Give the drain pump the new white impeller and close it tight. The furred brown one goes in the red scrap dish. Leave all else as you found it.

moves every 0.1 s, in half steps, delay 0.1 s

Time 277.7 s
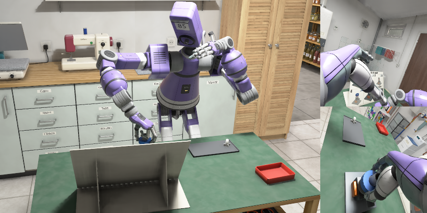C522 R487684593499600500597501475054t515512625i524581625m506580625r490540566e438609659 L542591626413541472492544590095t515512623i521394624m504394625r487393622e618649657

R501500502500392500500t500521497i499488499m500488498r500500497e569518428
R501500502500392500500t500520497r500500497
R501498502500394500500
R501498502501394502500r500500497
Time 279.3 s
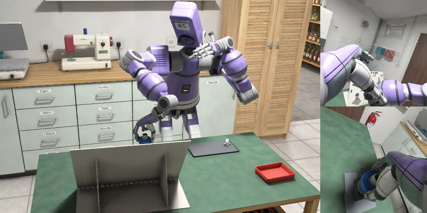C522 R487684593500600500403500525051t514512624i524578625m506578625r490542556e469602637 L542591626413541472492544590095t515512623i521394624m504394625r487393622e618649657

R499498498500396500500
R499500496500396500500e433492543
R499500498499396498500
R501500497499396498500
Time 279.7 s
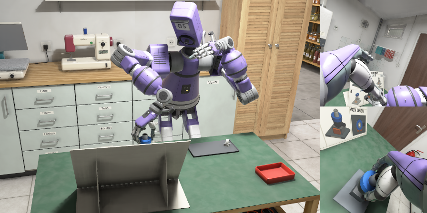C522 R487683593500600501414500450051t515512624i524578625m506578625r490542556e457598645 L542591626413541472492544590095t515512623i521394624m504394625r487393622e618649657

R501500497500394500500t503522497m500491498r500501500
R502500499500394500500
R502500499499394498500t502517498i499493499m500493498e433530569
R502500499499400498500t500505500i500497500m500497500
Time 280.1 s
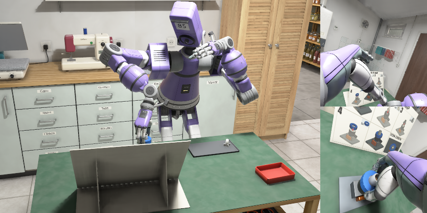C522 R487683593499600501473500404051t515512625i524579625m505578625r490543556e441600658 L542591626413541472492544590095t515512623i521394624m504394625r487393622e618649657

R503502503502408499500t499499500i500501500m501500500r500499500e494470524
R502500499500432500500t499498500i500501500m500501500e518444502
Rt500498500i500501500m501501500
R500500500499494498500t500498500i500502500m500502500
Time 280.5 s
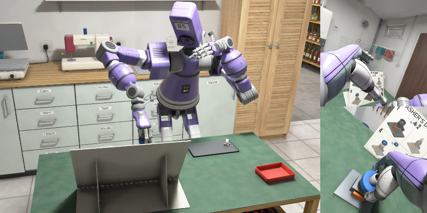C522 R487683593500600500537500407055t514510625i524580626m505580625r490542556e437597665 L542591626413541472492544590095t515512623i521394624m504394625r487393622e618649657

Rt500495500i500507500m500507500r500499502
Rt501491500i500511500m500512500r500499505
Rt501494500m501510500r500498506
R502500499501504502500m501505500r500499506
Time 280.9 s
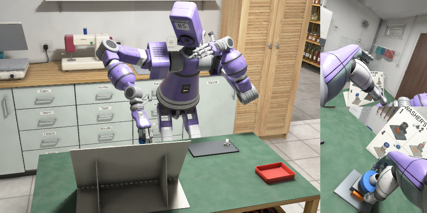C522 R487683593501600500539500408066t514505625i524586626m506586625r490541558e437596665 L542591626413541472492544590095t515512623i521394624m504394625r487393622e618649657

R501502502503532501500i499501500r500499505e486530503
R500500500500564500500e486548497
R495498498498586501500r500500502
R497498497498598501500
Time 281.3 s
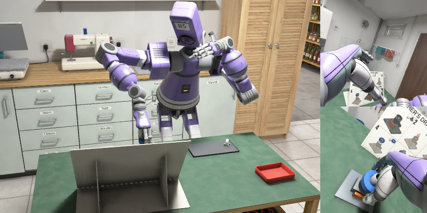C522 R488684593500600501518501402074t515502625i524591626m507592625r490540565e436601665 L542591626413541472492544590095t515512623i521394624m504394625r487393622e618649657

R501498497498604501500r500500501e559480436
R502500499501608502500
R500500500501606502500
R501500502501606502500
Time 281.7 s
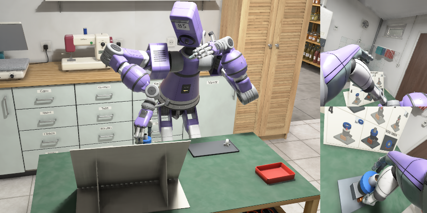C522 R487683592501600500445500416074t515502625i523591626m507592625r490540566e446599653 L542591626413541472492544590095t515512623i521394624m504394625r487393622e618649657

R501500502501606502500e575506445
R501500502501606502500
R501502502503608501500
R503500501502608499500
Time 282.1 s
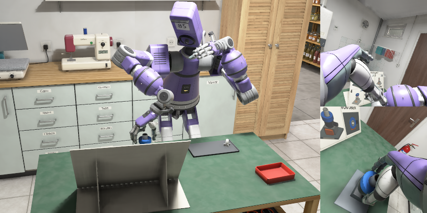C522 R487683593500600499402500479074t515502625i523591626m507592625r490540566e462599641 L542591626413541472492544590095t515512623i521394624m504394625r487393622e618649657

R503500501500604500500
R501500502500604500500
R501500502502606499500
R502500499500606500500
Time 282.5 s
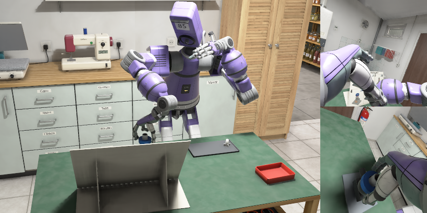C522 R487683593500600499416500554074t515502625i523591626m507592625r490540566e472604635 L542591626413541472492544590095t515512623i521394624m504394625r487393622e618649657

R502500499500606500500
R500500500500606500500e492534497
R500500500500604500500
R500500500500602500500
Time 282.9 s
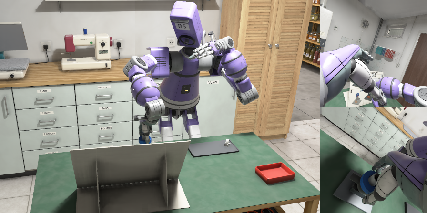C522 R487683593500600500481500598074t515502625i523591626m507592625r490540566e474611633 L542591626413541472492544590095t515512623i521394624m504394625r487393622e618649657

R500500500499604498500
R500500500499604498500e430500534
R498500501500606500500
R498500501500606500500
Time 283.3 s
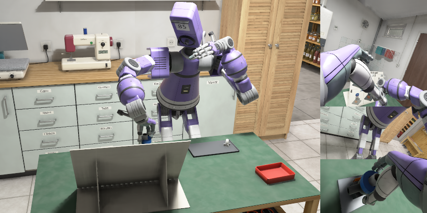C522 R488683593500600500555500584074t515502625i523591626m507592625r490540566e464613637 L542591626413541472492544590095t515512623i521394624m504394625r487393622e618649657

R500500500499604498500t500504500i500496500m500495500e413486564
R502500499497604499500
R500500500497606499500t500509500i500492500m500491500
R501498502497606499500t500511500i500489500m500489500e431486576
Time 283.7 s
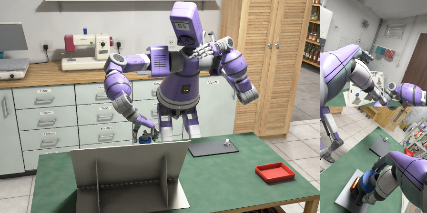C522 R487683593499600501598501520068t515504625i523588626m507588625r490540566e447610649 L542591626413541472492544590095t515512623i521394624m504394625r487393622e618649657

R501500502499586498500t500511500m500495500
R503498501497544497500t500503500i500496500m500495500
R503500501497492499500i500499500m500498500
R502500499500440500500t502507500i500497500m500496499r500501498
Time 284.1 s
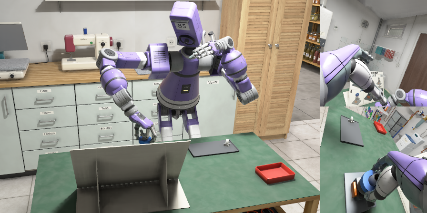C522 R487683593500600500593500463054t514511625i524581626m507581626r490540566e437607661 L542591626413541472492544590095t515512623i521394624m504394625r487393622e618649657

R500500500500406500500t501513498i500495499m500494498r500500497
R501500502500394500500
R501500502500392500500t500513498i499492499m500492498r500500497
R501500502500392500500r500500497e582520434 Le500498500
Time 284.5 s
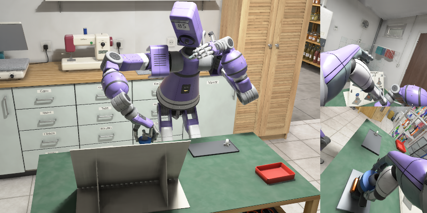C522 R487683593500600500598500519052t516513624i524581625m506580625r490540564e446610650 L542591625413541472492544590095t515512623i521394624m504394625r487393622e618649657

R501500502500394500500
R499500503501392502500t500513499r500500497
R499500503499394503500
R498498501499392503500
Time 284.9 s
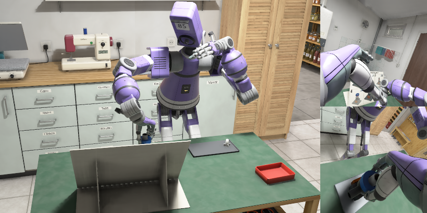C522 R488683593501600500556500583052t516512624i523580625m506579625r490540560e463613637 L542591626413541472492544590095t515512623i521394624m504394625r487393622e618649657

R498498501499394503500m500494499r500501498e545492483
R498500501499394503500
R497500499499392503500
R497498499499394503500r500501498
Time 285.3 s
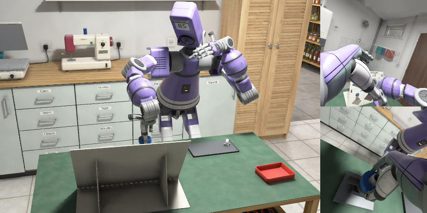C522 R488683593501600500480500598052t516512624i523579625m506579625r490541558e473611633 L542591626413541472492544590095t515512623i521394624m504394625r487393622e618649657

R497498499501394502500e493466509
R497500499500394500500
R497500499500394500500
R497500499500396500500e453486523
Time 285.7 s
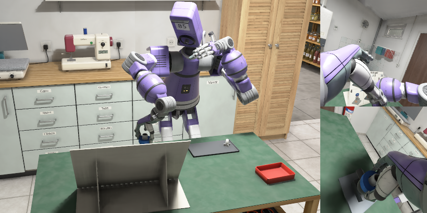C522 R487683593500600500416500554052t515512624i523580625m506579625r490542556e472604635 L542591626413541472492544590095t515512623i521394624m504394625r487393622e618649657

R499500496500396500500
R499500496499396498500e437490535
R499500498498396501500
R499500498498396501500
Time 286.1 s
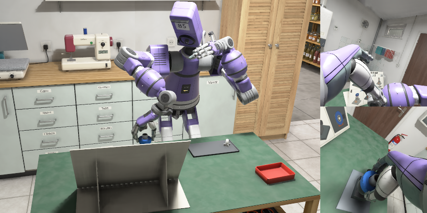C522 R487683593500600501402500479052t514512624i523579625m506579625r490542556e461600641 L542591626413541472492544590095t515512623i521394624m504394625r487393622e618649657

R499500498500394500500
R499500498499394498500
R501500497499394498500
R502500499500394500500
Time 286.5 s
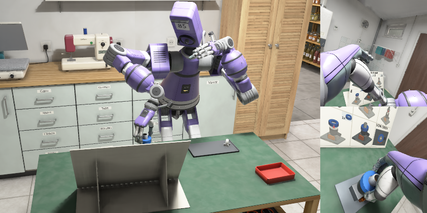C522 R487682593500600500445500416052t515511624i523579625m506579625r490542556e446599653 L542591626413541472492544590095t515512623i521394624m504394625r487393622e618649657

R502500499500398500500t500508500i500497500m500497500r500501500
R502502499502408499500t500501500i500499500m500499500r500501500
R503502501502414499500t500499500i500501500m500501500r500499500e498468518
R500500500497446499500t500498500i500502500m500502500r500499500e512458504
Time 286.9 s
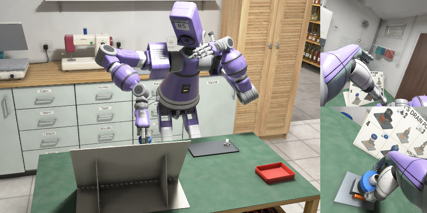C522 R487682593500600501516501401053t514511624i523580625m506579625r490543556e435603665 L542591626413541472492544590095t515512623i521394624m504394625r487393622e618649657

R499498498497480499500t501498500i500502500m500502500
Rt500497500i500503500m500503500
Rt500493500i500508500m500508500r500499503
Rt500493500i500509500m500509500r500499505
